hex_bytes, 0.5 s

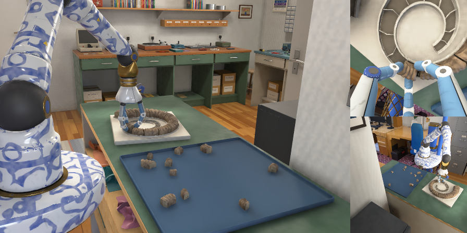R -160 399 1082, 0 100 0, 59 0 -81, 28, tips 0 -19 146, 19 10 147, -21 12 147. Base. Camera 441, 1 32 95, 100 -2 0

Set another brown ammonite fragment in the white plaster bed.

7FD84184F808809782E898007E080C83C81481A7C3813813800800800
